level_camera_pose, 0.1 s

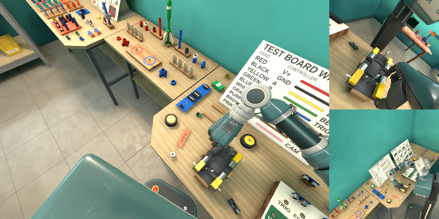R 200 528 170, 1 100 -1, -75 0 -67, 39, tips 15 10 124, 15 82 125, 6 45 62, -10 43 56, -22 42 51. Base. Head 28 58. Camera 1354, 0 85 53, 100 0 0
R550632293501600499425500433039t500500500i500500500m500500500r500500500l500500500 B500500500 E500500

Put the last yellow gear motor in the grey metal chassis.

R550633293501600499425500433024t501523497i502477496m500499501
